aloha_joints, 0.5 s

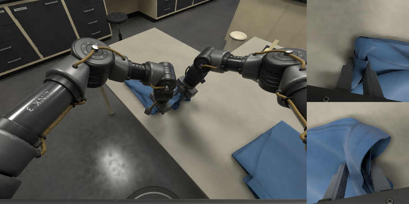R joints 84 19 -107 69 -54 5 14, 636 -141 20, 13 25 -96, -78 -58 -25, 37. L joints 88 -11 -118 72 -64 -10 120, 558 -28 17, 27 5 -96, 79 56 25, 17. Torso joints 738. Base. Head 0 52. Camera 123 0 628, 62 0 -79, 0 -100 0
[1.533, -0.186, -2.056, 1.264, -1.125, -0.171, 2.091, 0.15, 1.458, 0.337, -1.873, 1.204, -0.939, 0.081, 0.247, 0.34, 0.738, 0.000, 0.000, 0.000, 0.000, 0.906]

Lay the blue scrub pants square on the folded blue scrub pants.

[1.530, -0.193, -2.068, 1.251, -1.130, -0.181, 2.087, 0.08, 1.445, 0.337, -1.867, 1.191, -0.902, 0.070, 0.229, 0.22, 0.738, 0.000, 0.000, 0.000, 0.001, 0.906]
